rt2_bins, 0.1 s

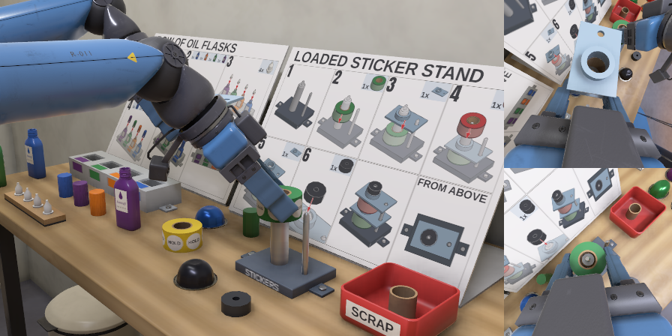R 602 -33 102, 64 -15 -75, -22 -98 1, 57. L 527 161 162, 45 -49 -74, -74 -67 0, 57. Camera 332 -673 357, 33 90 -29, 94 -34 0

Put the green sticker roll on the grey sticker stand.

0 128 128 117 128 128 128 124 128 128 128 128 128 128 122
